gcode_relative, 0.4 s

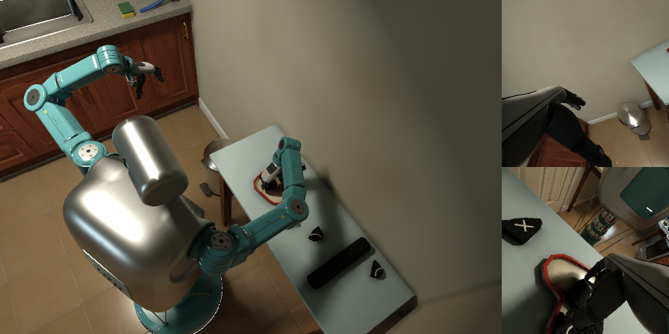R 520 -175 840, 21 -10 -97, -89 40 -23, 46, tips 15 5 124, 15 88 125, 6 44 74. L 431 368 1130, 0 0 -100, -100 0 0, 96, tips 15 12 123, 21 -106 124, 4 -106 125. Base. Camera -112 -418 2055, 45 25 -86, 58 -82 6

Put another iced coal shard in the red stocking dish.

T1 G91 G1 X18.1 Y-4.7 Z-0.1 A0.0 B0.0 C0.0 S45.6
